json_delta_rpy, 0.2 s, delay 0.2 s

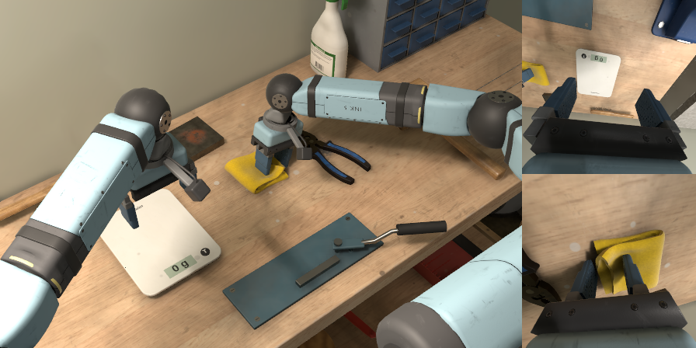R 772 -169 21, -1 21 -98, -5 98 21, 42. L 623 162 257, 0 0 -100, 0 100 0, 94. Camera -46 441 1035, 57 -40 -72, -60 -80 -2

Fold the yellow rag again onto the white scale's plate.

{"right": {"position": {"x": 0.2, "y": 0.5, "z": -0.6}}, "left": {"position": {"x": 0.0, "y": -0.1, "z": 0.0}}}
